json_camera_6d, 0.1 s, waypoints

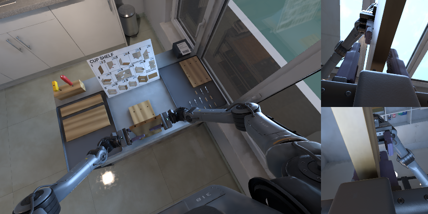R -59 118 811, -92 36 -14, 39 87 -30, 20. L -114 140 796, 92 -37 13, -39 -87 31, 47. Base. Camera 964, 0 -33 -94
{"right": {"position": [-0.059, 0.118, 0.811], "rotation": [-0.013, 0.331, 0.944, 0.387, 0.872, -0.300], "gripper": 0.020}, "left": {"position": [-0.114, 0.140, 0.796], "rotation": [0.000, 0.334, 0.943, -0.388, -0.869, 0.307], "gripper": 0.047}, "base": [0.000, 0.000, 0.000]}

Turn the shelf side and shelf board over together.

{"right": {"position": [-0.059, 0.119, 0.812], "rotation": [-0.003, 0.327, 0.945, 0.391, 0.870, -0.299], "gripper": 0.000}, "left": {"position": [-0.100, 0.137, 0.808], "rotation": [0.000, 0.331, 0.944, -0.396, -0.867, 0.304], "gripper": 0.047}, "base": [0.000, 0.000, 0.000]}
